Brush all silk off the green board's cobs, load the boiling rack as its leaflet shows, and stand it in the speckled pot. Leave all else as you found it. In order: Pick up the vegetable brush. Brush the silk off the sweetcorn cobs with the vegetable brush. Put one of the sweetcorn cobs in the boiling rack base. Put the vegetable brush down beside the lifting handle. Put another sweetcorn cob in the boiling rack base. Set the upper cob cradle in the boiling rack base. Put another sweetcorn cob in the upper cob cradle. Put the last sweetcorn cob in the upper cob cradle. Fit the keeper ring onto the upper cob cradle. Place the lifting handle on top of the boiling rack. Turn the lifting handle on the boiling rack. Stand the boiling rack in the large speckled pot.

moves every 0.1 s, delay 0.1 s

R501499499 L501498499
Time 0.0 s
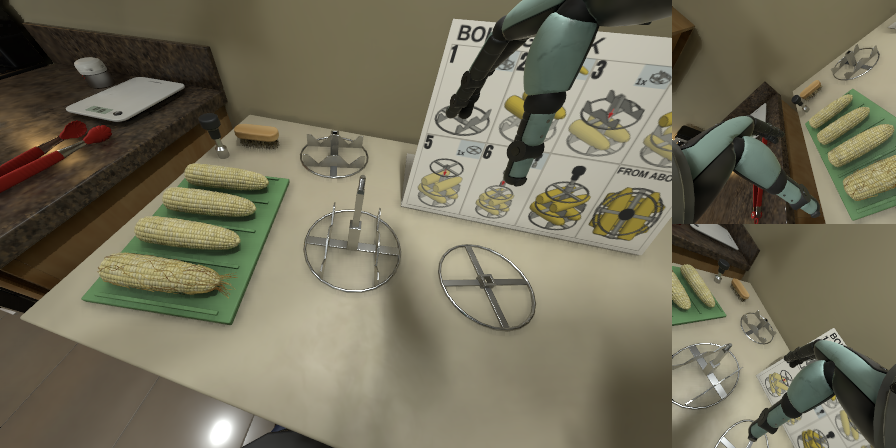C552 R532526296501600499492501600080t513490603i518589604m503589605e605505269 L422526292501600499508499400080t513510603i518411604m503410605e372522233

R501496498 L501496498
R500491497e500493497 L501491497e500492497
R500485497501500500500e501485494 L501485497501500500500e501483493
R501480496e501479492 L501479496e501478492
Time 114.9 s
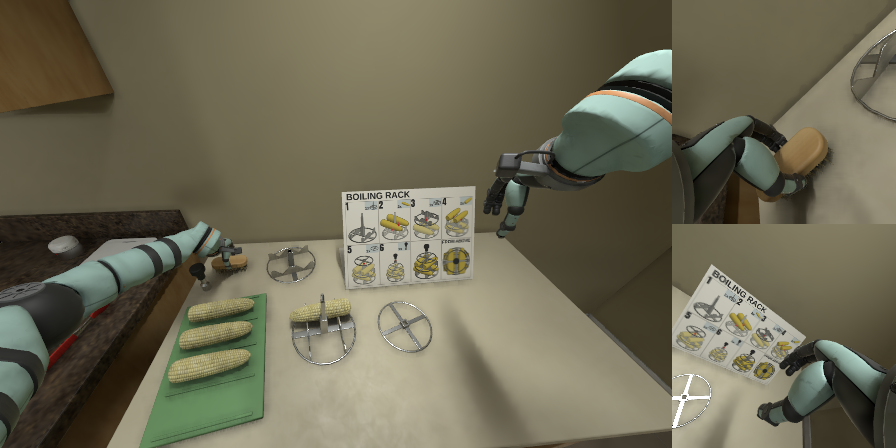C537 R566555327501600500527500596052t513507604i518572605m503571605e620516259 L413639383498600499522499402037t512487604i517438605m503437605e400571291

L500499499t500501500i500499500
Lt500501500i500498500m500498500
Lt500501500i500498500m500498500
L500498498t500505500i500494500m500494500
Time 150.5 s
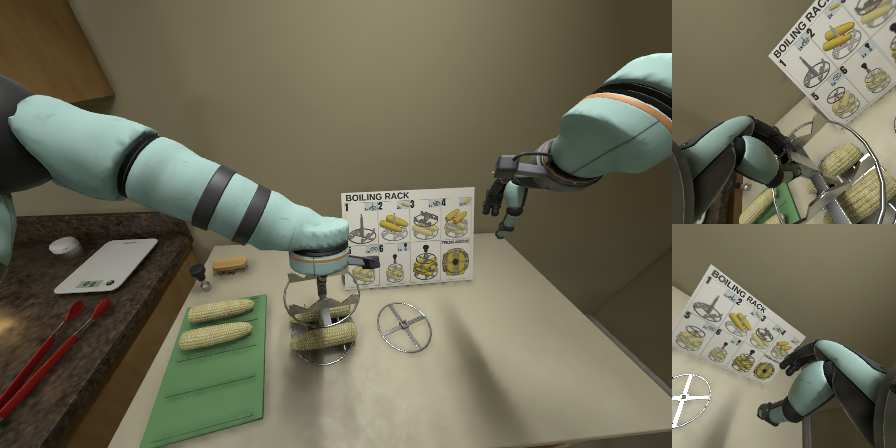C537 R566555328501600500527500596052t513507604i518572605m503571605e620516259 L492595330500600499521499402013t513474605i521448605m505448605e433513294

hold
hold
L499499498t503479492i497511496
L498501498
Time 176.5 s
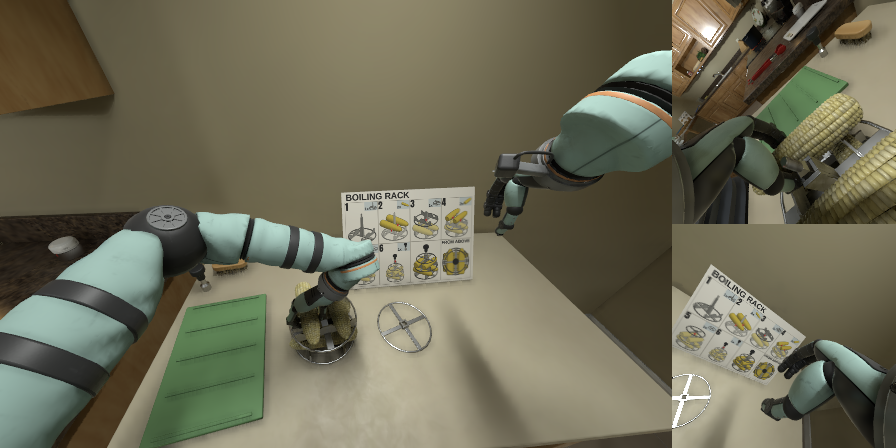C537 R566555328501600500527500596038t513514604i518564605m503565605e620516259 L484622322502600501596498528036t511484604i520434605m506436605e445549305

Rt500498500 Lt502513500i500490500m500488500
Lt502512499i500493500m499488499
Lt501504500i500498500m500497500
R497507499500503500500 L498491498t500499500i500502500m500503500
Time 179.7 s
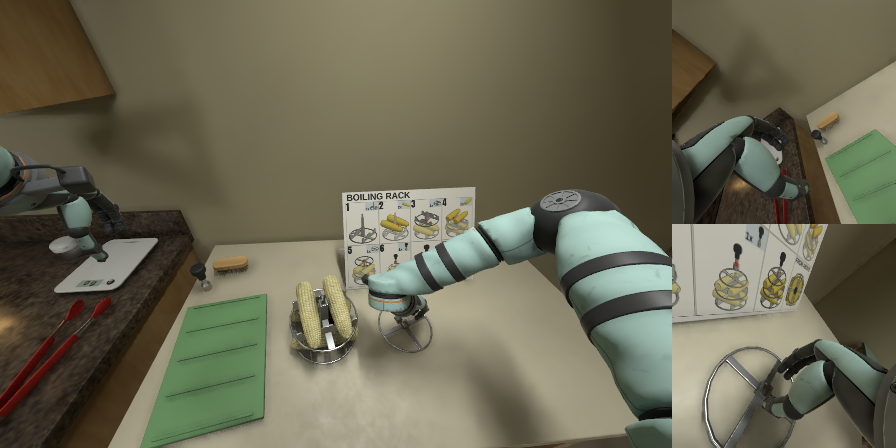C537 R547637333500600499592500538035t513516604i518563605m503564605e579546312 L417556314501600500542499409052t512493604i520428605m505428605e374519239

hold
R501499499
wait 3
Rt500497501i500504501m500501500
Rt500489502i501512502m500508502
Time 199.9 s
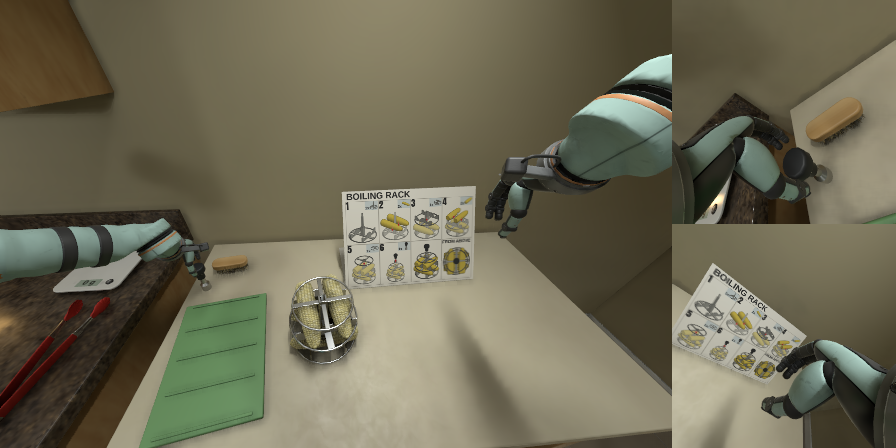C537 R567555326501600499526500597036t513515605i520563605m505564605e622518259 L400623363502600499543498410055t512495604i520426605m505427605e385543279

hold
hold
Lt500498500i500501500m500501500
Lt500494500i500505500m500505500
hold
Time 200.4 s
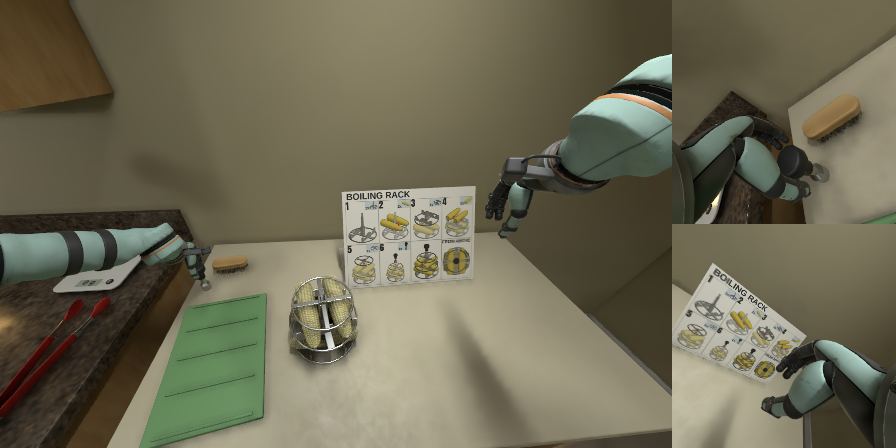C537 R567555326501600499526500597036t513515605i520563605m505564605e622518259 L400625363502600499543499410054t512494604i520427605m505427605e385545280

Lt500494500i500505500m500505500
Lt500495500i500505500m500505500
Lt500496500i500505500m500505500
Lt500496500i500505500m500505500
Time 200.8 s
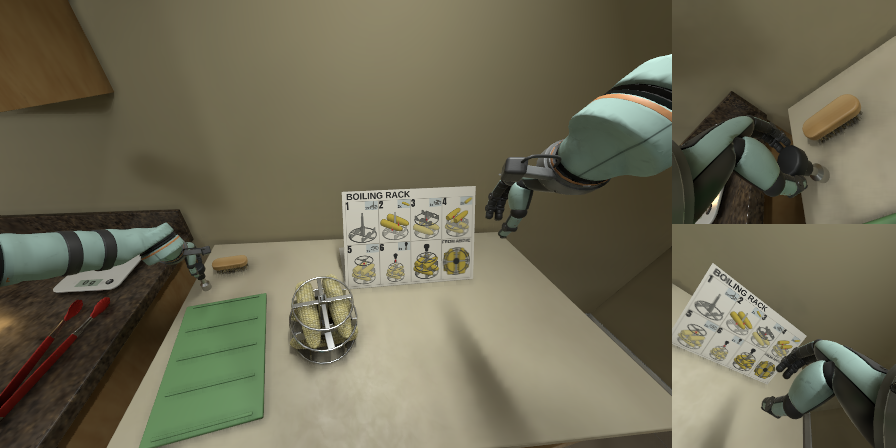C537 R567555326501600499526500597036t513515605i520563605m505564605e622518259 L400625363502600499543499410043t512488604i520432605m505432605e385544280

Lt500496500i500505500m500505500
Lt500496500i500505500m500505500
Lt500500501i500505500m500505500
Lt500499500i500501500m500501500
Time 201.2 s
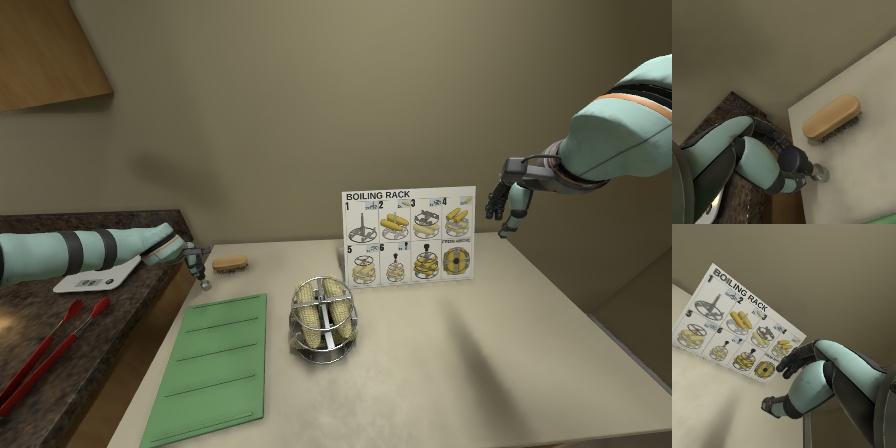C537 R567555326501600499526500597036t513515605i520563605m505564605e622518259 L400625363502600499543499410034t512485604i520438606m505438605e385544280

Lt501490498i499504499m500503499
Lt502480496i499506499m500505498
Lt502478495i499509498m500508497
Li499511498m500511497
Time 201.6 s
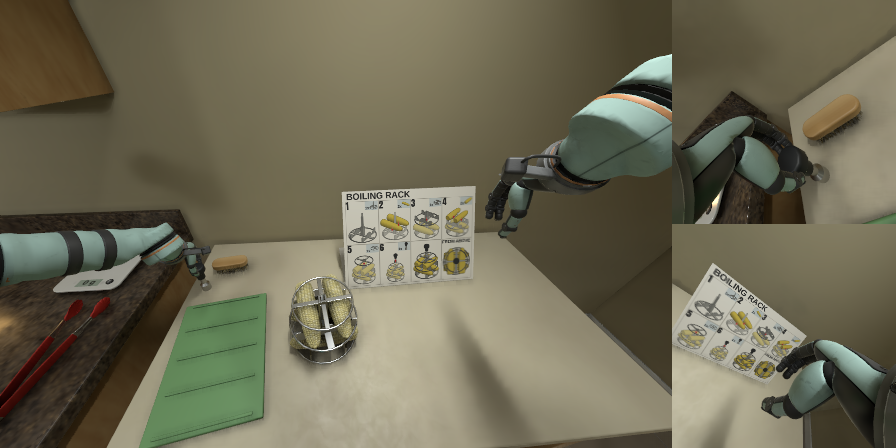C537 R567555326501600499526500597036t513515605i520563605m505564605e622518259 L400625363502600499543499410032t513483604i520439606m505438605e385544280

Lt501480495i499512497
hold
hold
hold
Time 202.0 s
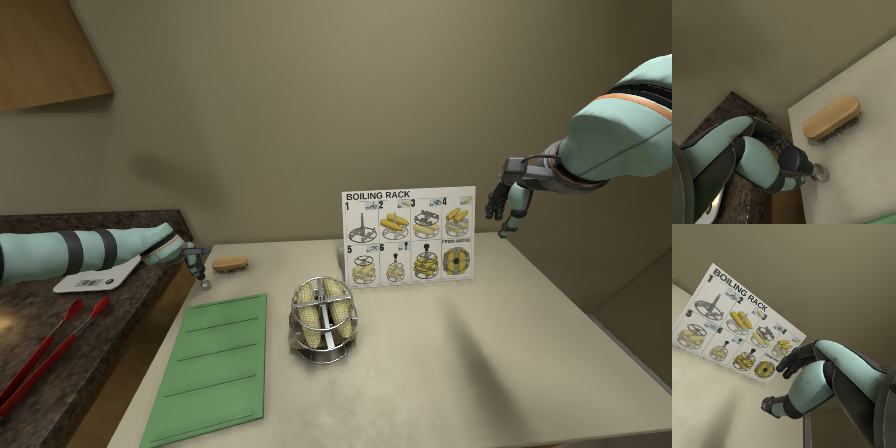C537 R567555326501600499526500597036t513515605i520563605m505564605e622518259 L400625363502600499543499410031t513483604i521440605m505439605e385544280

L501488499
L502473499
L509462495500494501500
L519456491500486500500
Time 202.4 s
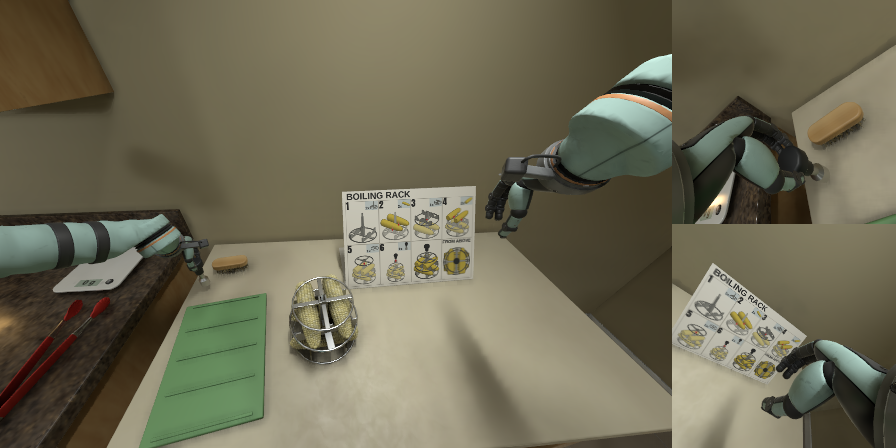C537 R567555326501600499526500597036t513515605i520563605m505564605e622518258 L400618363501600499545499410031t512483605i521440605m505439605e385541279

L529456488500478500500
L537460486500472500500
L541462485499470500500
L542462486499469500500
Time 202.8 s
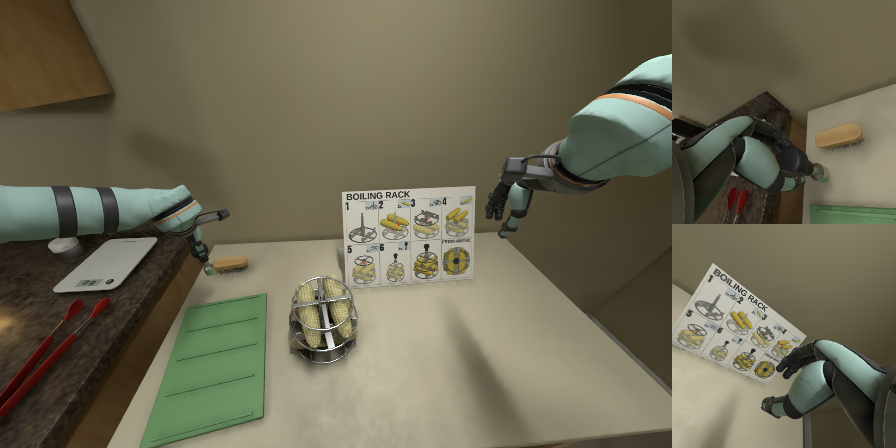C537 R567555326501600499526500597036t513515605i520563605m505564605e622518259 L414600358502600501573499432031t512483604i521440605m505439605e390530281

L542462486499468501500
L543464484499469501500
L545470483499468500500t503479495
L546477482500467500500
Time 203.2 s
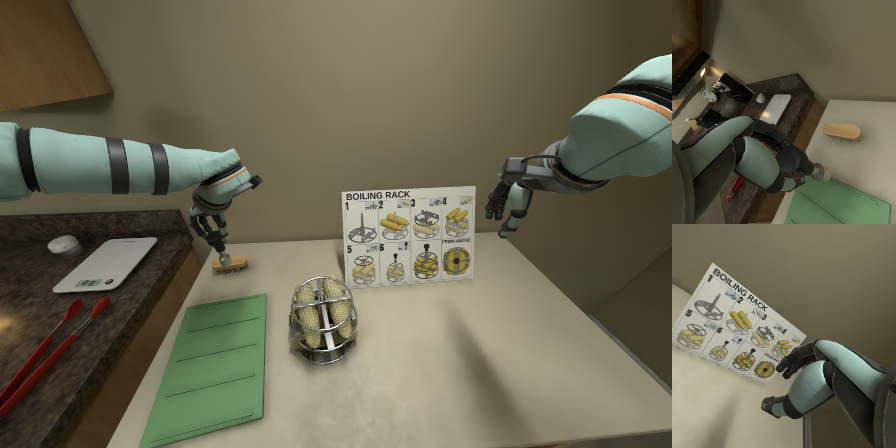C537 R567555326501600499526500597036t513515605i520563605m505564605e621518259 L432585352501600501596499473030t512483604i521440605m505439605e406519288

L548485482500467500500
L551492481499467500500
L552497480499466500500
L552499479500465500500
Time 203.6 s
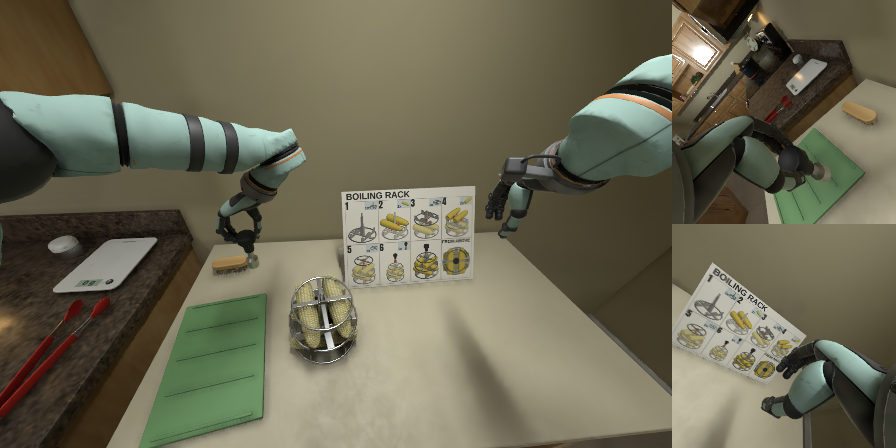C537 R567555326501600499526500597036t513515605i520563605m505564605e621518259 L453579344501600502597499523030t513483605i521440605m505439605e427516294

L551500479500466499500
L550501479500466499500
L548502480500467499500
L545501481500469499500e528515504
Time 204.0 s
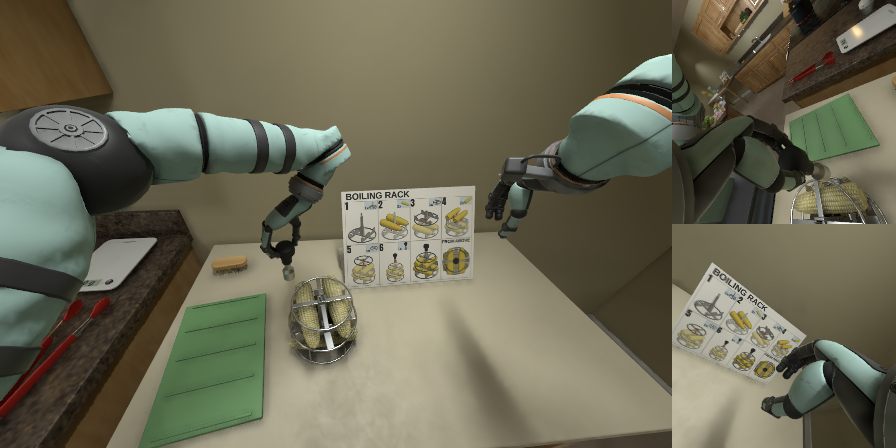C537 R567555326501600499526500597036t513515605i520563605m505564605e621518259 L476580335500600502572498569030t513483605i521440605m505439605e444520298

L537499484499474499500e521512502
L527497488499481499500e514512502
Re499500500 L515497493500489499500
L505499496
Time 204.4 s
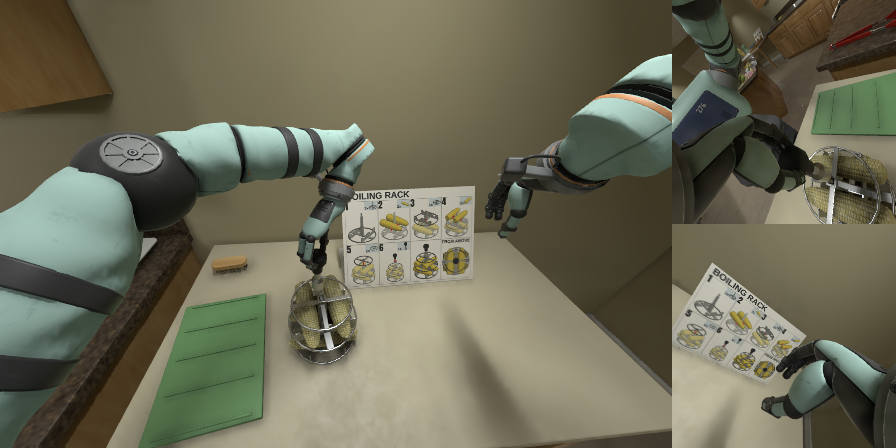C537 R567555326500600500526500597036t513515605i520563605m505564605e621518259 L490580330499600502546499589030t513483605i521440605m505439605e453526299

hold
hold
hold
hold
hold
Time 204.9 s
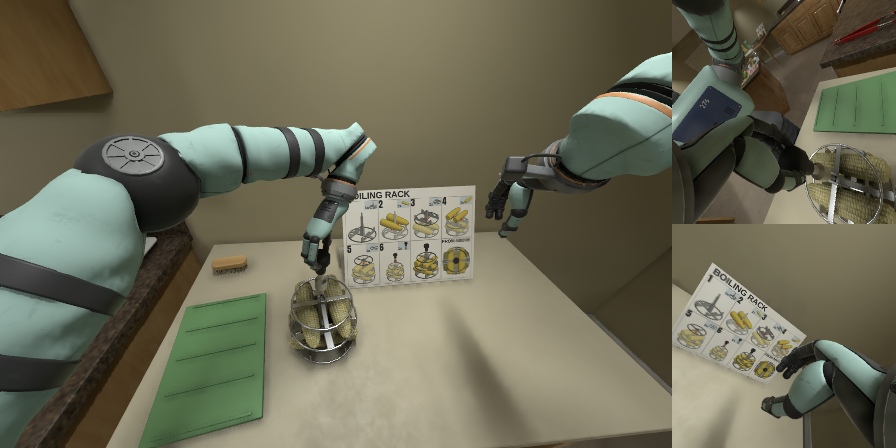C537 R567555326501600499526500597036t513515605i520563605m505564605e621518258 L491579329500600502543498590030t513483605i521440605m505439605e453526299

L498500499
hold
L498499498
hold
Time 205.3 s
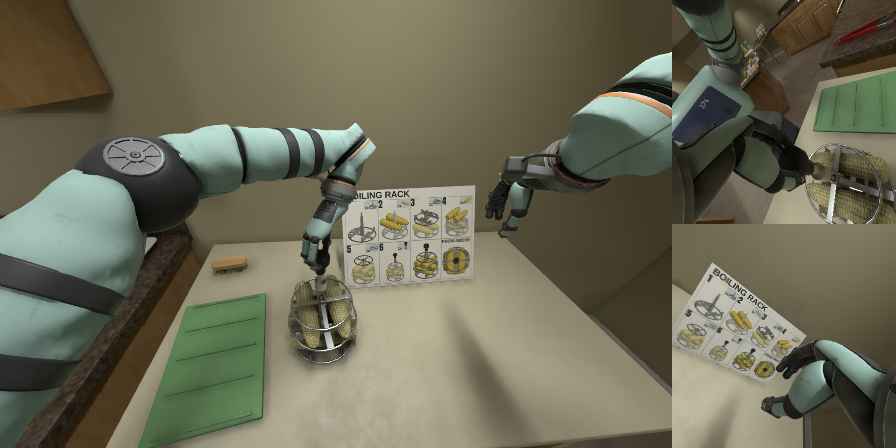C537 R567555326500600499526500597036t513515605i520563605m505564605e621518258 L491580329500600502543498590030t513483605i521440605m505439605e453526299

hold
L498507498500499499500
L497514499499499497500
L497509499
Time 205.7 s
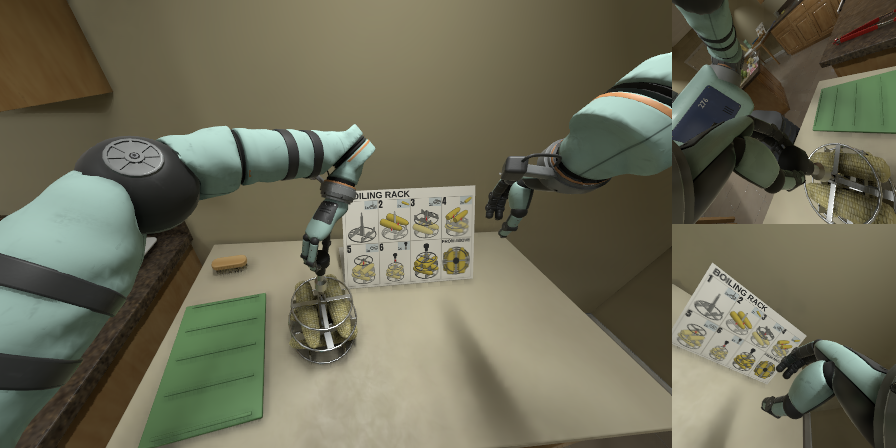C537 R567555326500600499526500597036t513515605i520563605m505564605e621518258 L491581329500600502543498590030t513483605i521440605m505439605e452528300

hold
hold
hold
hold
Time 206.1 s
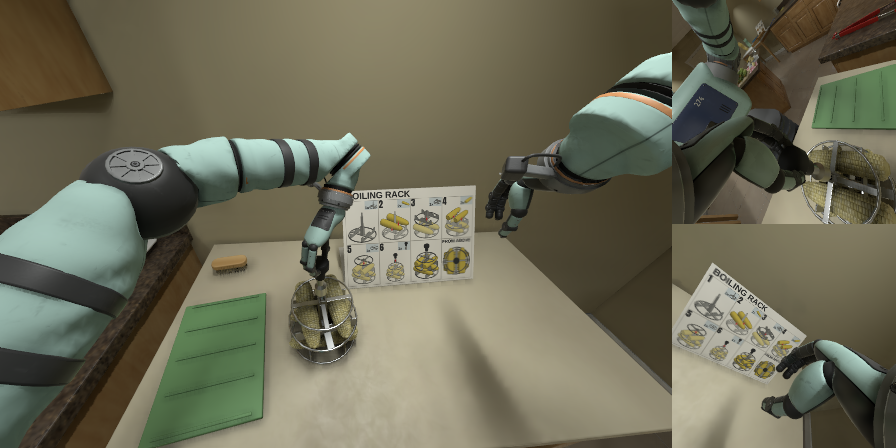C537 R567555326500600499526500597036t513515605i520563605m505564605e621518258 L491584329503600501543498590030t513483605i521440605m505439605e451530301

L499499498
L499501499
L499503499
L500504498
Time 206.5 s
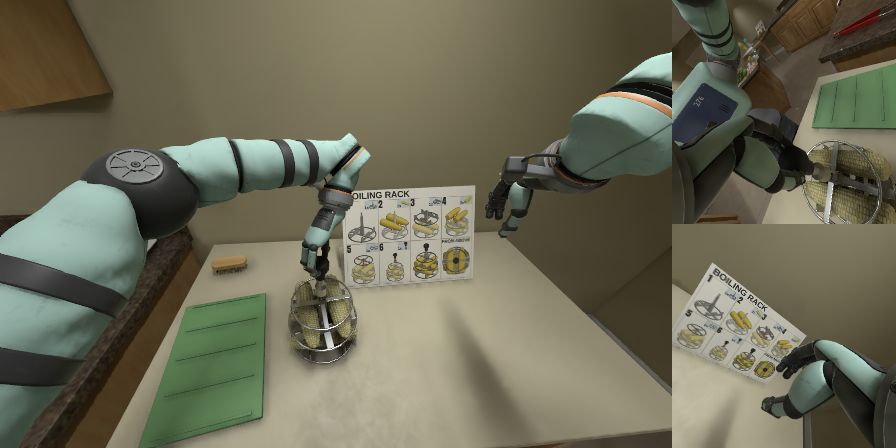C537 R567555326500600499526500597036t513515605i520563605m505564605e621518258 L491584329503600501543498590030t513483605i521440605m505439605e451530301

L500504498
L499504498
L499504498
L499504498
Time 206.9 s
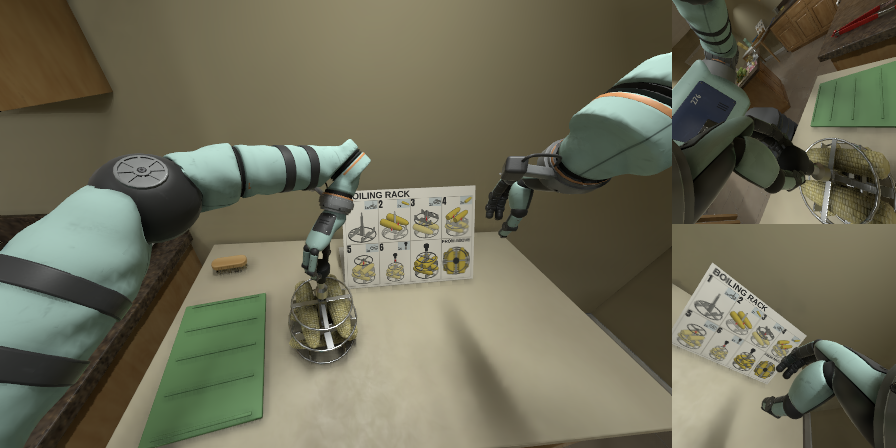C537 R567555326500600499526500597036t513515605i520563605m505564605e621518258 L491587329503600501543498590030t513483605i521440605m505439605e451532301

L498504498
L498503498
hold
L499498498
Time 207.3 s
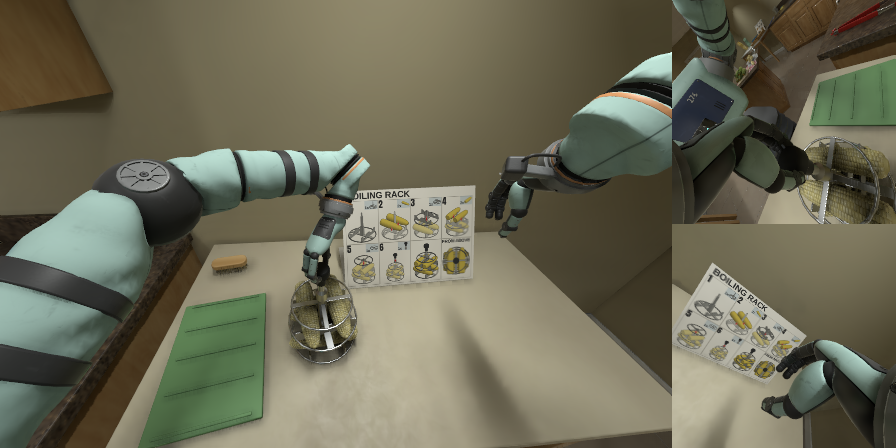C537 R567555326500600499526500597036t513515605i520563605m505564605e621518258 L491589329503600501543498590030t513483605i521440605m505440605e450533302

hold
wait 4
L499499499500501500500
L499499499500505500500
L498499498500516500500
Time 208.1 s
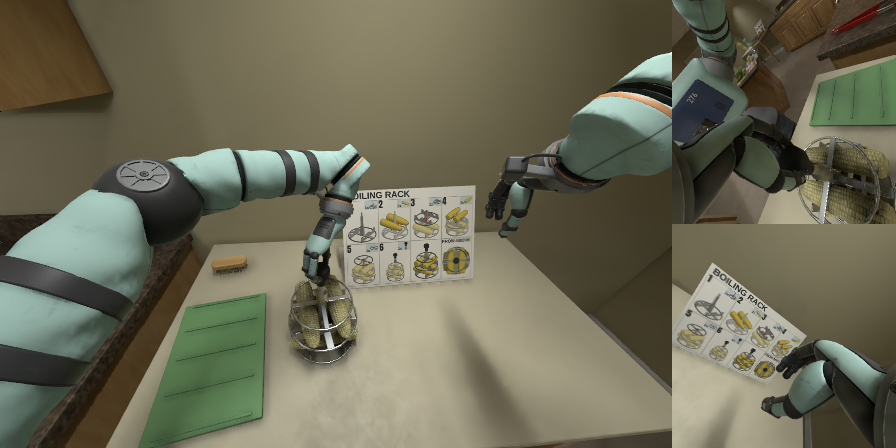C537 R567555326500600499526500597036t513515605i520563605m505564605e621518258 L491589329503600501543498590030t513483605i521440605m505439605e450533302

L499499498500530500500
L499498498501543500500
L498498498501552500500t500479494i498510498
L498498499500556500500
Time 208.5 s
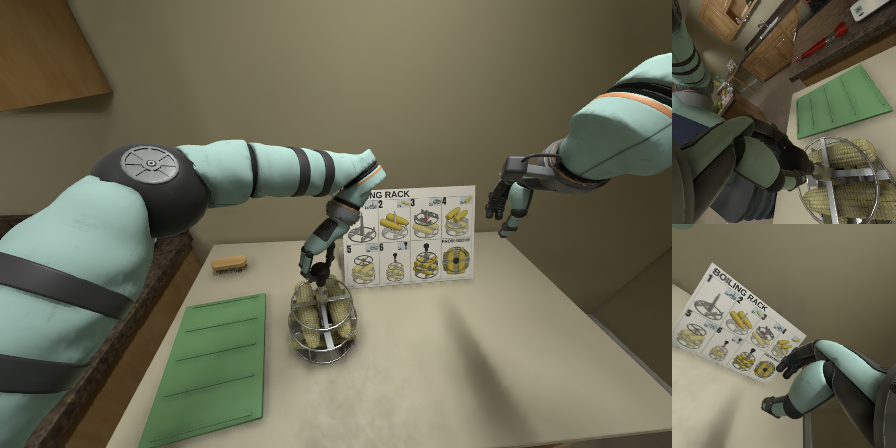C537 R567555326500600499526500597036t513515605i520563605m505564605e621518258 L491589329503600500577498563030t514483605i521440605m505440605e455527299

L498498499500556500500
L497498499500556500500e483484496
L498498499500556500500
L498499499501556499500
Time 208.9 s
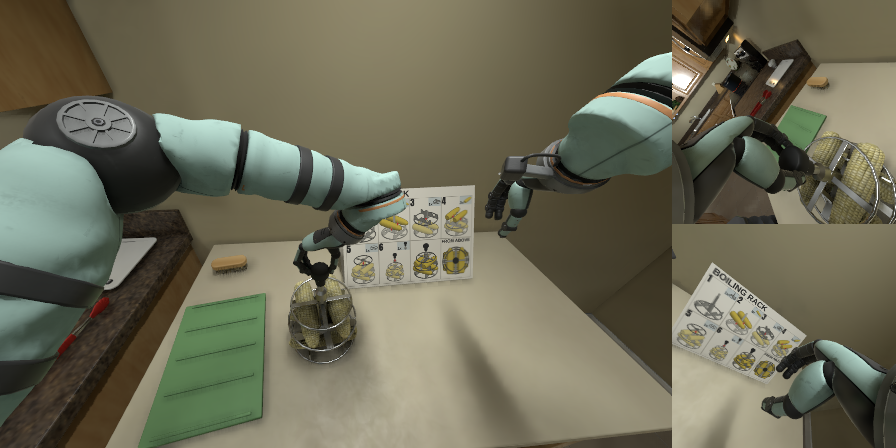C537 R567555326500600499526500597036t513515605i520563605m505564605e620518259 L491589330502600497598498482030t513483605i520440605m505440605e451518296

L497499499500556499500
L497498500500556500500
L498499500500556499500
L498499500500556499500e448510498
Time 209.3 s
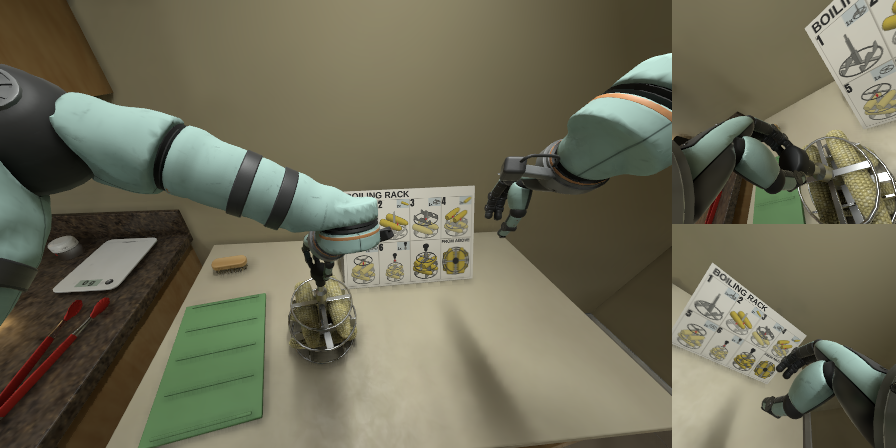C537 R567555326500600499526500597036t513515605i520563605m505564605e621518259 L491589330499600497549498413030t514484605i520440605m505440605e437513295

L498499501500556499500
L498499501499556499500
L498499500499552499500
L498499501500531498500
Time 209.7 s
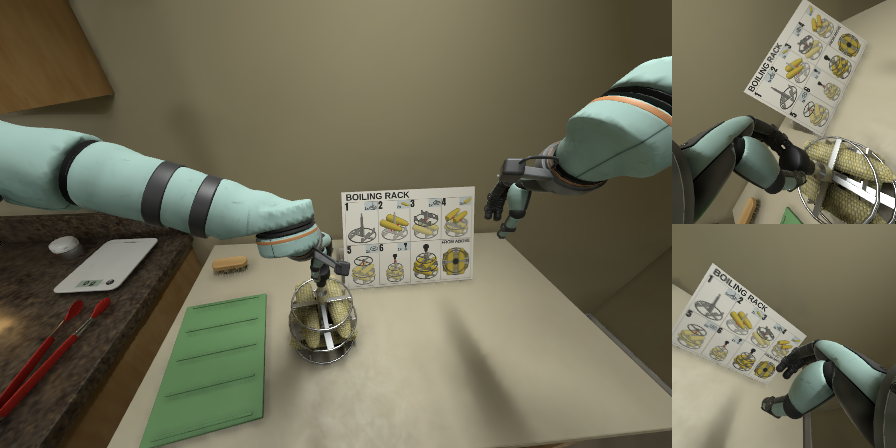C537 R567556327500600500526500597036t513515605i520563605m505564605e621518259 L492589330497600499464497407030t514483605i520440605m505440605e416519293

L498498501500510498500
hold
Lt498478494m500509497
L498499501t498483496i499508499m500506498
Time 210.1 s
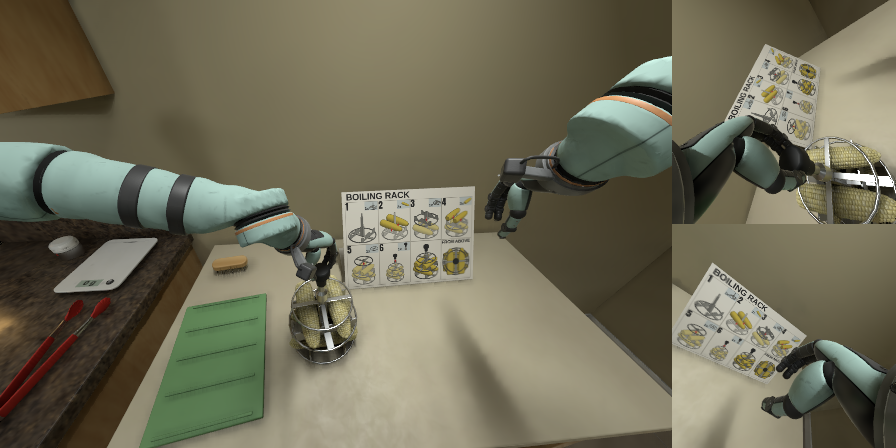C537 R567556327500600499526500597036t513515605i520563605m505564605e621518259 L492589330498600500438498421030t514483605i520440605m505440605e410522292

L498500501500498499500t499494499i499503499m500502499
L498500501500494499500t501501500i500499500m500499500
L498500501499482499500t501501500m500499500
L499500500499470499500t501502500i500498500m500498500
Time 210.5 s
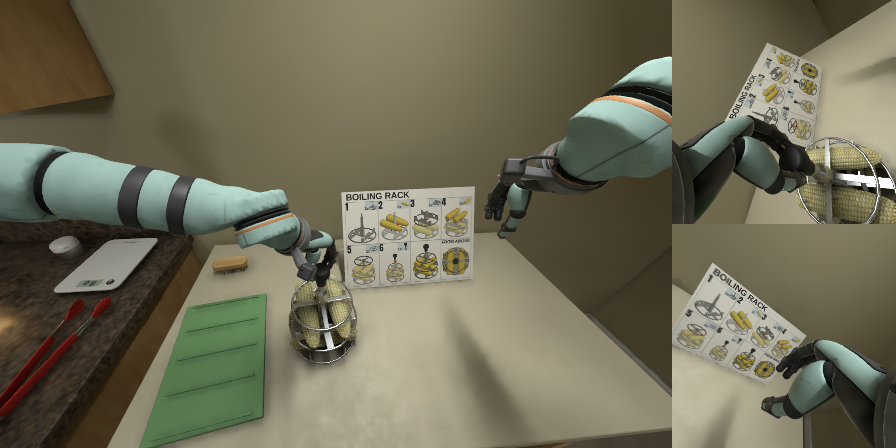C537 R567556327500600500526500597036t513515605i520563605m505564605e621518259 L492590330498600500441499419032t513484605i521439605m505439605e410522292

L500500499499457499500t500502500i500498500m500497500
L500500499500447499500t500504500i500494500m500494500
L500499499501444500500t500509500i500491500m500491500
L499499499501443501500m500492500
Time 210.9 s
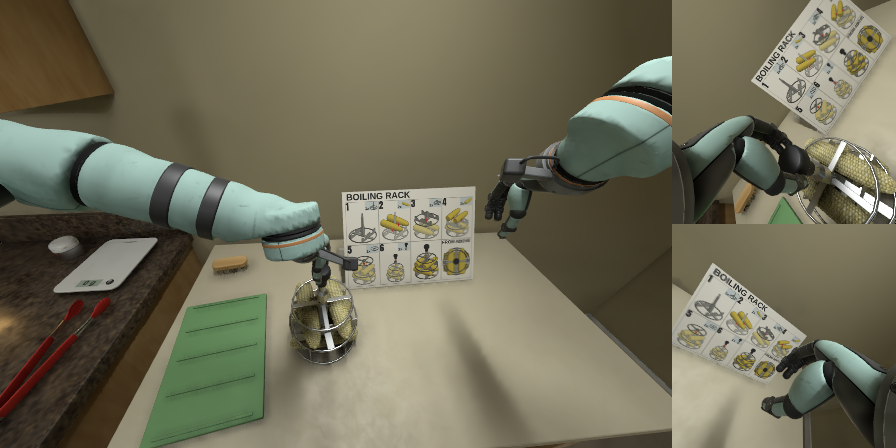C537 R567556327501600499526500597036t513515605i520563605m505564605e621518259 L492590330501600498499498400039t514488605i521436606m505436605e423517294

L499499499500442501500t499504500
L498498499500443501500t499500500
L498498498500443500500
L498499497500442500500
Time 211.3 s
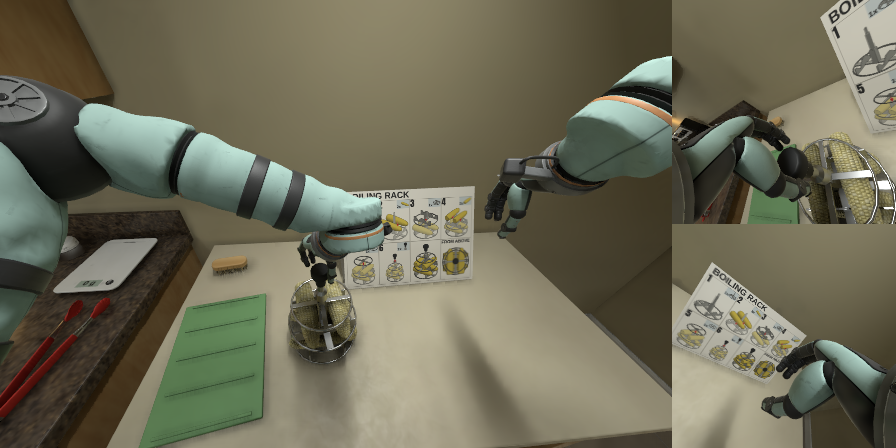C537 R567556327500600499526500597036t513515605i520563605m505564605e621518259 L491590331502600499575498434053t513494605i521429605m505429605e443516296

L499499497500443501500i499500500
L500498498500444501500e521521505
L500499498500445500500
L499499498500445500500
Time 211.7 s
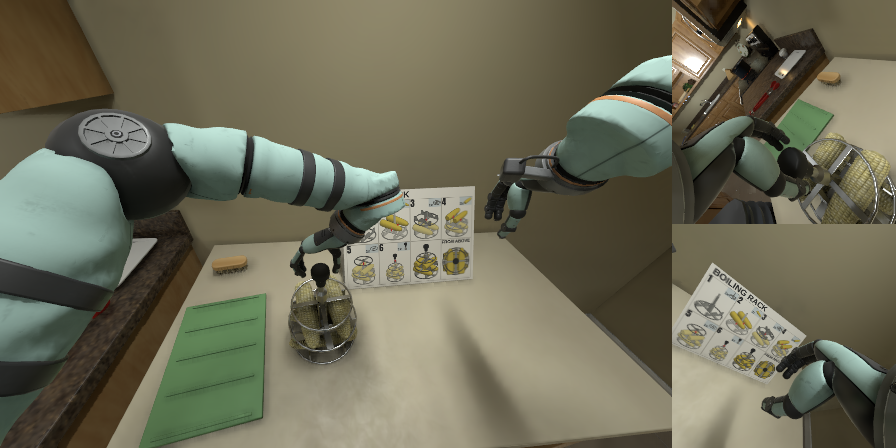C537 R567556326501600499526500597036t513515605i520563605m505564605e621518259 L491590330502600500599498517052t513493605i520429605m505428605e455522298

L499499498500445500500
L499500498500444500500
L498500498500444500500
L498499498500445500500
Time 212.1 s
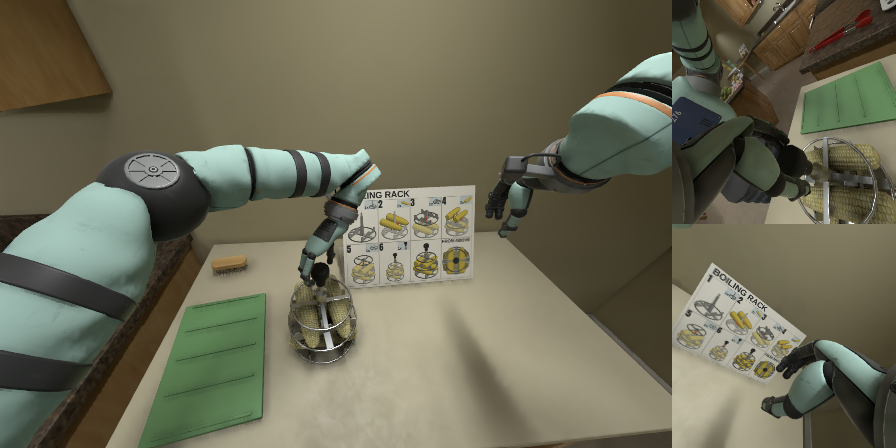C537 R567555326500600499526500597036t513515605i520563605m505564605e621518258 L491590329500600501550498586052t513493605i520429605m505428605e452532301

L499499498500445500500e455536508
L499499499500444499500
L499499499500444499500
L499498499500444499500
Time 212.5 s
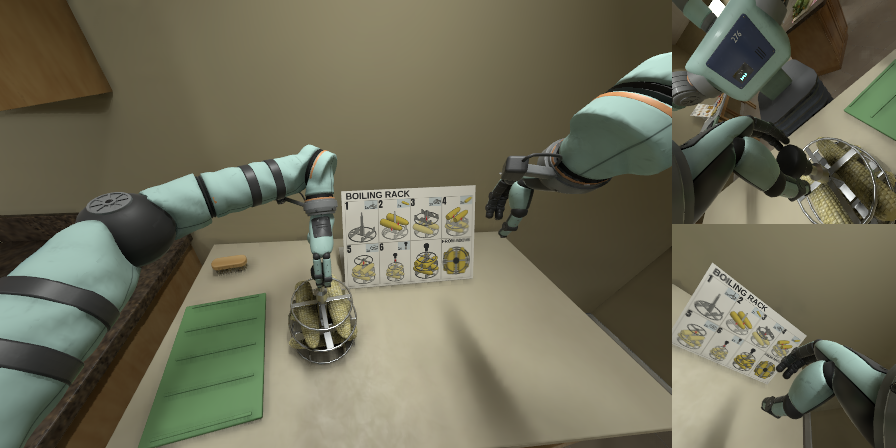C537 R567555326500600499526500597036t513515605i520563605m505564605e621518258 L491590328498600501467499595052t513493605i520429605m505428605e433546304

L499498499501444499500
L500498499501444499500e460532486
L500498499501444498500
L500498499502444499500
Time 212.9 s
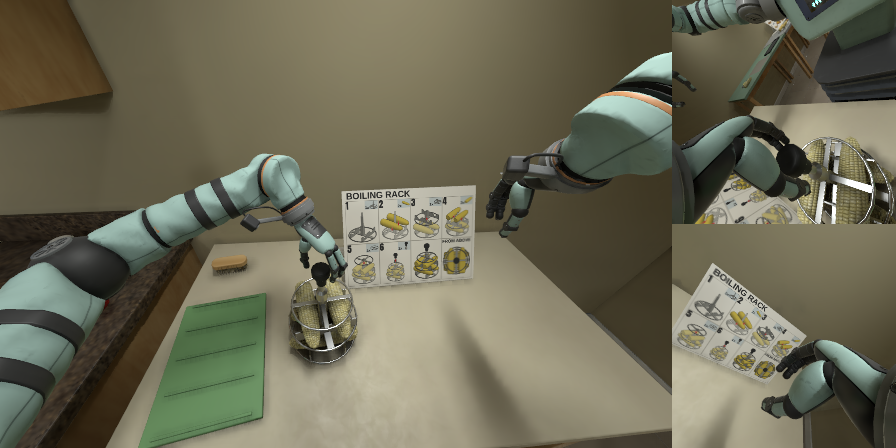C537 R567555326500600499526500597036t513515605i520563605m505564605e621518258 L492590328497600499411497546052t513493605i520429605m505428605e414560300

L500498499502445499500
L500498499501449499500e492512494
L500497499501468498500e501514498
L501497499501488499500e502507499
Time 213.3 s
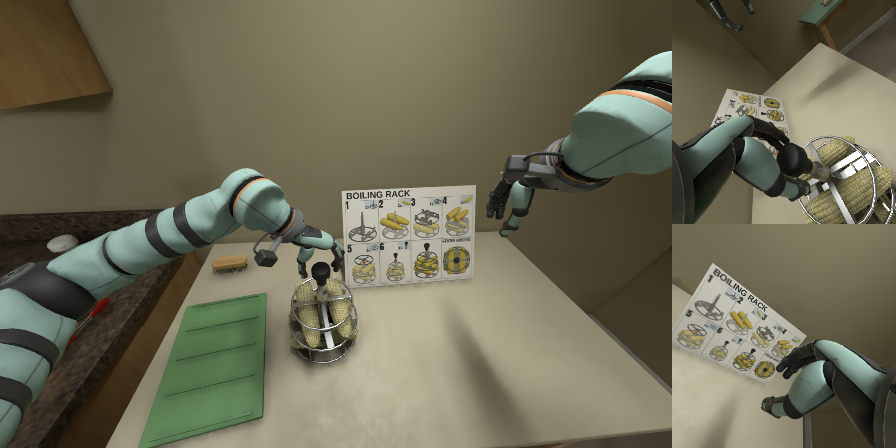C537 R567555326500600499526500597036t513515605i520563605m505564605e621518258 L492590329498600498411497455052t513493605i520429605m505428605e406566296

hold
hold
L499499498500502500500t500499500i500502500m500502500
L500499497501505500500t500493500i500507500m500508500
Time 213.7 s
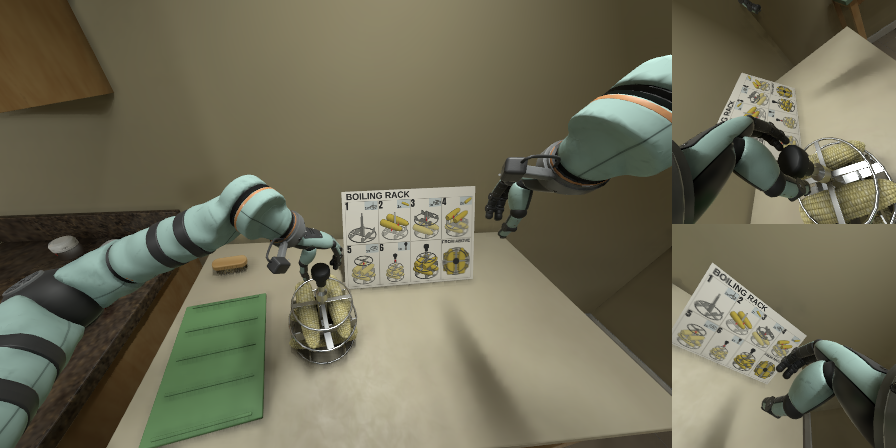C537 R567556326500600499526500597036t513515605i520563605m505564605e621518258 L493590329499600498416498446052t513493605i520429605m505428605e406568296

L500499497501516500500t500489500i500511500m500512500
L500499498500530500500t500489500i500512500m500512500
L499499498500543500500t500489500i500505500m500505500
L499499498500551500500t500500499m500501500
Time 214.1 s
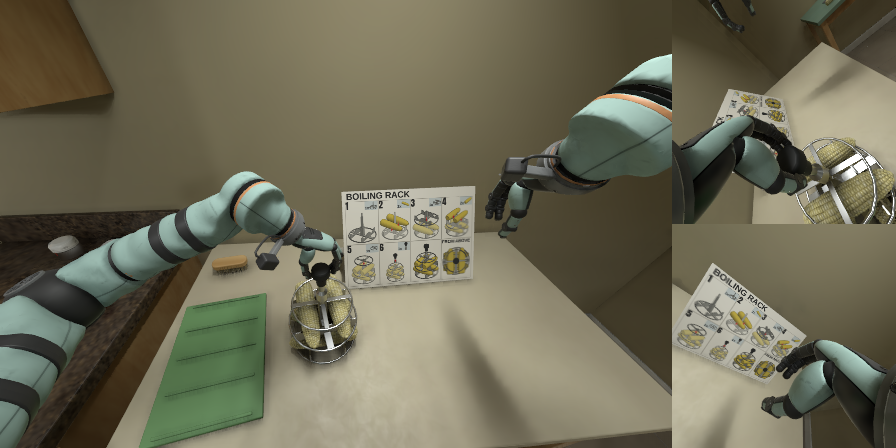C537 R567555326500600500526500597036t513515605i520563605m505564605e621518259 L493590329499600499405498469035t513486605i520438606m505438605e406568296

L499499498500555500500t500493498i500504499m500504498
L499498498500557500500t501486496i499508498m500508497
L499498498500556500500t501479495i499511497m500511496
L499498498501556500500m500510497
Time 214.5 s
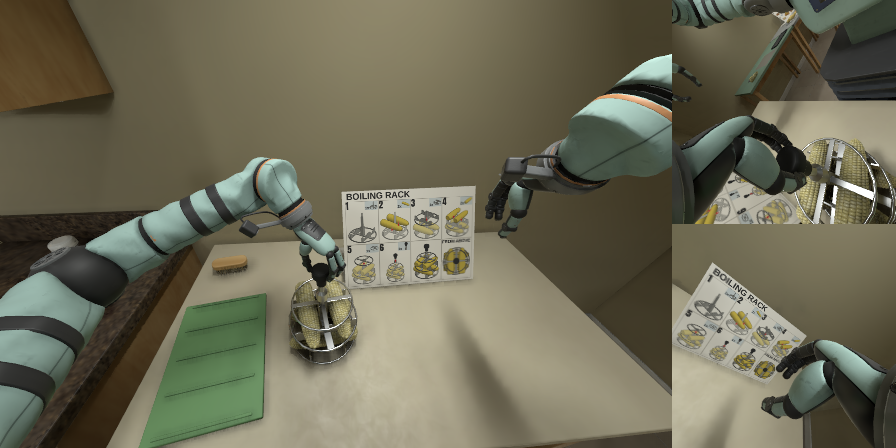C537 R567555326501600499526500597036t513515605i520563605m505564605e621518258 L492590328498600500413499549033t513485604i520439605m505439605e416560301

L499498498501557500500i499510498m500510497
L499498498501557500500
L499498498501556500500t500479495
L499499498501556501500
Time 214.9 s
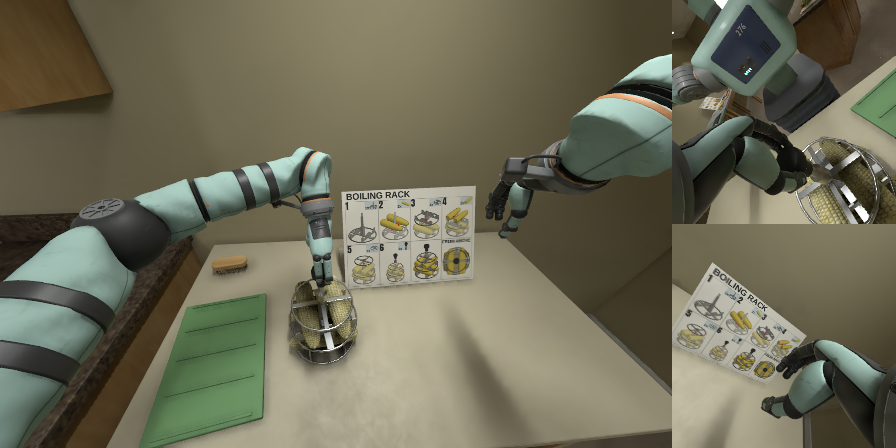C537 R567555326501600499526500597036t513515605i520563605m505564605e621518258 L491590328500600501471499596032t514484604i520440605m505440605e436545304

L499498499501556501500
L499498499501557501500
L499499498502558501500
L499499498502558501500
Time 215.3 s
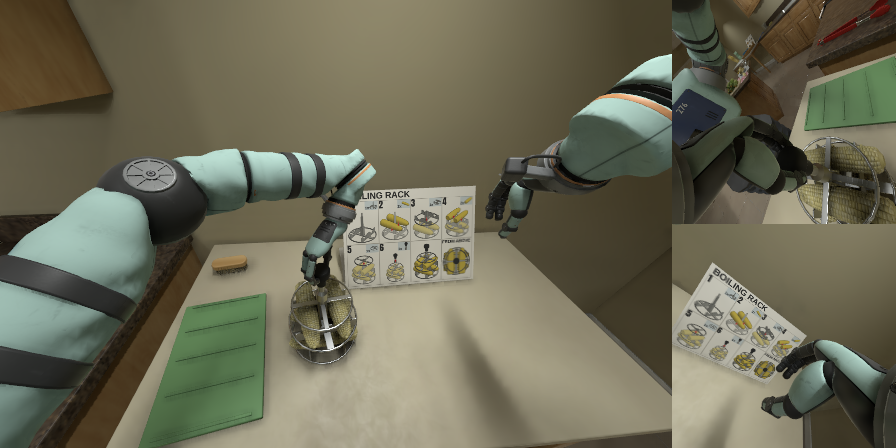C537 R567555326501600499526500597036t513515605i520563605m505564605e621518258 L491590329502600501553498585031t515484604i520440605m505440605e454531301

L499498499501557501500e500481493
L499498499501557501500t498480495e490483495
L499499498501557500500
L499499498501557500500
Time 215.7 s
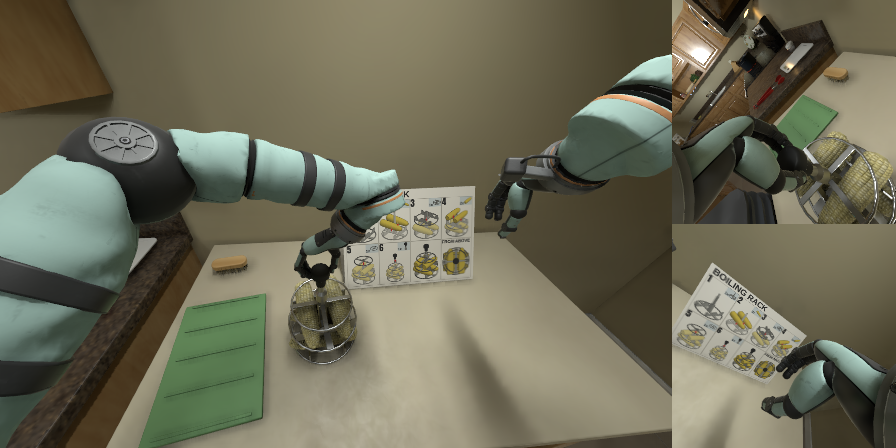C537 R567556326500600499526500597036t513515605i520563605m505564605e621518258 L491590330502600500600498503031t515484604i520440605m505440605e453521297

L499498498501557500500
L499498498500557500500
L499499498500557499500e457498498
L499499498500558499500t497480495e450505498
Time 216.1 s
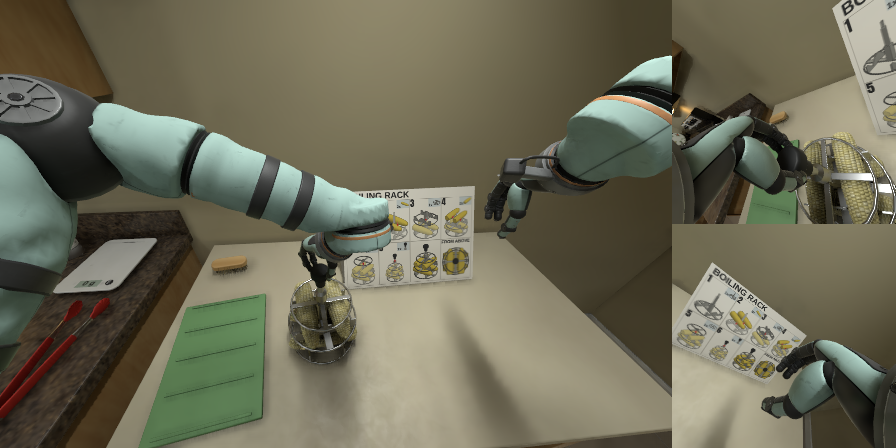C537 R567556326500600499526500597036t513515605i520563605m505564605e621518259 L491590330500600499567499426031t515484604i520440605m505440605e441515295

L499499498500558499500
L499499498500557499500
L499499498500557499500
L499499497500553498500
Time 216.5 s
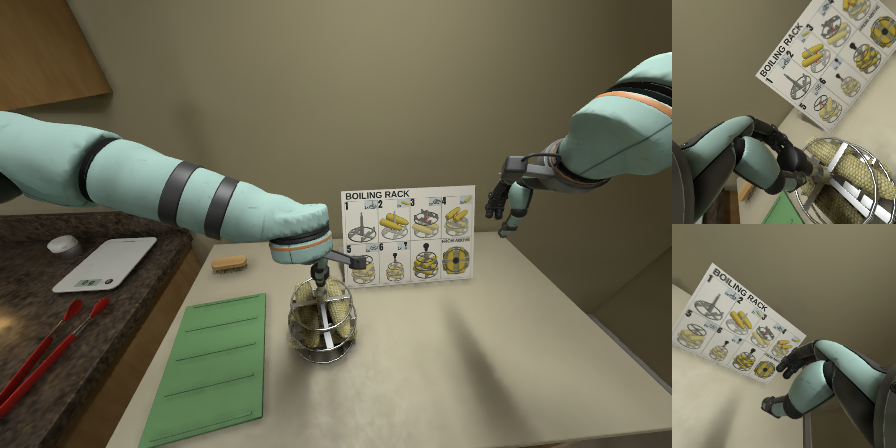C537 R567555326500600500526500597036t513515605i520563605m505564605e621518259 L492590330499600498486498401031t514484604i520440605m505440605e420517294

L498499498501533498500
L498499499501512498500
hold
hold
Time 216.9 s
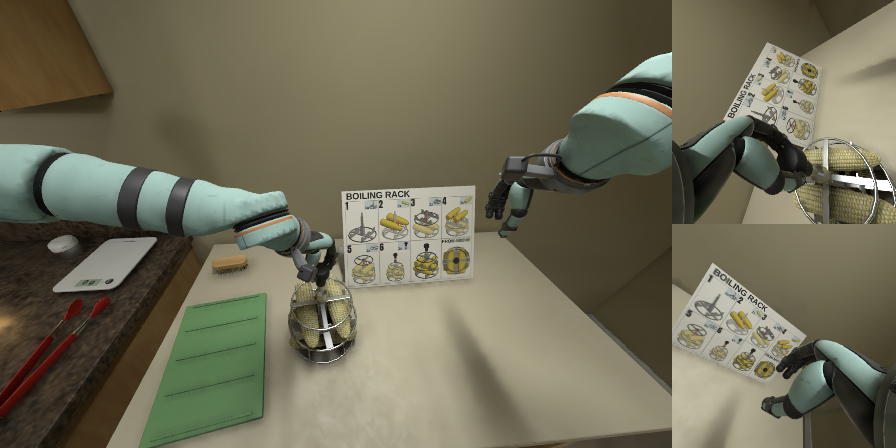C537 R567555326500600499526500597036t513515605i520563605m505564605e621518259 L493590329499600499440499420031t513484604i520440605m505439605e409522292

L500499499500499500500t498485497i499507498m500508498
L500499499500496500500t499495499i500502499m500503499
L499498499500484499500t501500500i500499500m500499500
L499498499500471499500t501501500i500498500m500498500
